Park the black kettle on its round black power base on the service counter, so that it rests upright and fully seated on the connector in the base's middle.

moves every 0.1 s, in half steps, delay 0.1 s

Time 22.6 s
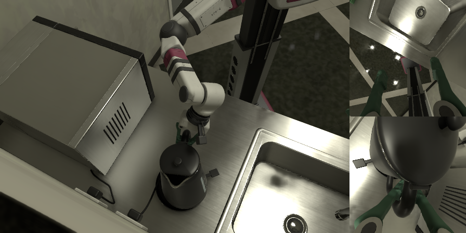C560 R482701333458585468410465526004e481651406 L611664341500600500405500470100e636628392

R502504499499516498500
R504504499500514500500
R504504499500514500500
R504504499500514500500
R504504499501514502500
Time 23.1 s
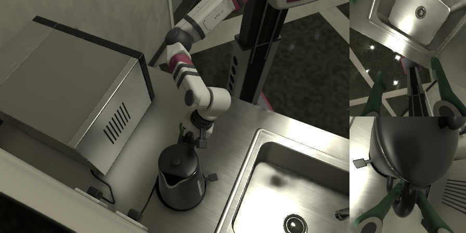C560 R483701332453585474415464538004e484654402 L611664341500600500405500470100e636628392

R501504497501514502500
R500504500
hold
hold
R488502502501502491500
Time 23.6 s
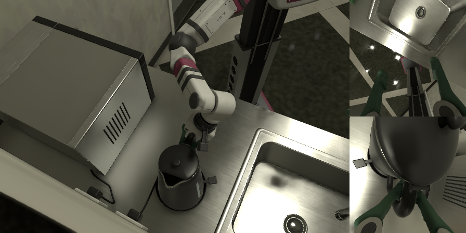C560 R484701332450584477418463543004e487657399 L611664341500600500405500470100e636628392

R480500498504502486500
R479498494506502486500
R482496491507502489500
R486496490506502494500
R491496492507500496500
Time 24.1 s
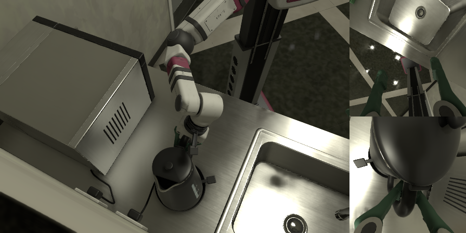C560 R481701330460590482414469541003e486652398 L611664341500600500405500470100e636628392

R494496496505496496500
R494494500503494497500
R491494505502490499500
R490496507501486502500
R492496509501488502500
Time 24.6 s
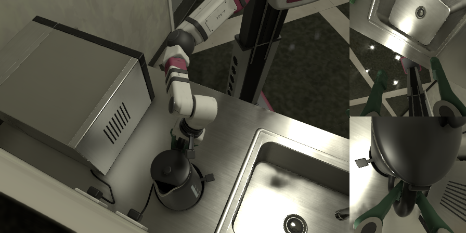C560 R478700330462591484411469533003e486651397 L611664340500600500405500470100e636628392

R498496507500490500500
R503496503499496503500
R507498502499500504500
R511498501500500506500
R513500502499500509500
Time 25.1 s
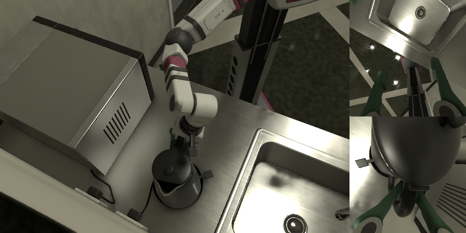C560 R478701330460590482410465527003e485651398 L611664340500600500405500470100e636628392

R515504501499500509500
R515504500501500508500
R512502498502498506500
hold
R504504499
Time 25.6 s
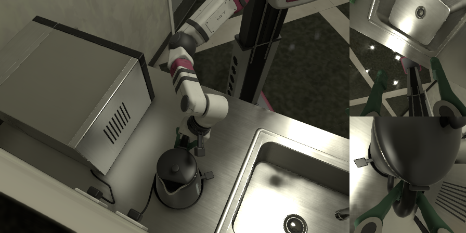C560 R481701331453586482413459528003e487655397 L611664341500600500405500470100e636628392

hold
R506504498
R506506500501500502500
R509508501499500503500
R507508502
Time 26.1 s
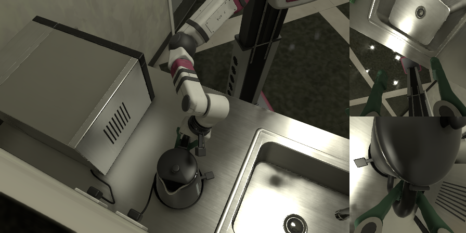C560 R481701331453586482414458528003e488655397 L611664341500600500405500470100e636628392

R505508503500500500500
R505508503500504500500
R506508504502508499500
R506510504502512499500
R506510504501512497500
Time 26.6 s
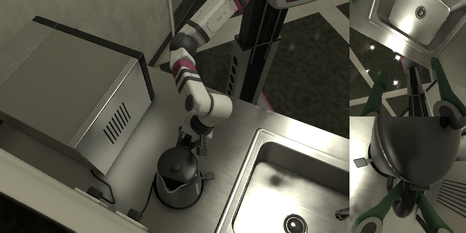C560 R482701331451585483416458533003e488656397 L611664341500600500405500470100e636628392

R503510503503510497500
R503508501503508497500
R500508500503506497500
R497508499503502497500
R495508497504502494500
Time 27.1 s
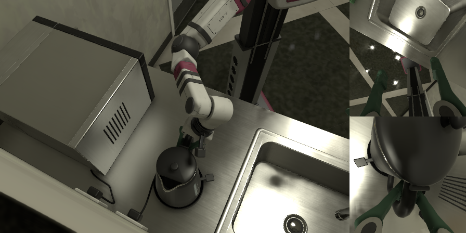C560 R483701332452587487417459537003e489656395 L611664341500600500405500470100e636628392

R492508496504502492500
hold
R497506499502502499500
hold
hold
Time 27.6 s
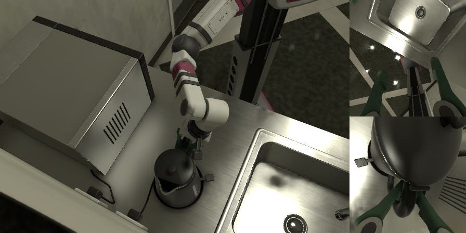C560 R482701331455588489415461536003e490655394 L611664341500600500405500470100e636628392

R501506497
R504506492
R508506485
R510506480
R512506479
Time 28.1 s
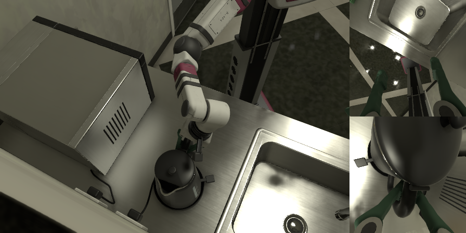C560 R482701329454588490416461538003e491655393 L611664341500600500405500470100e636628392

R512506477
R512506477
R512506479
R511506482
R508506485
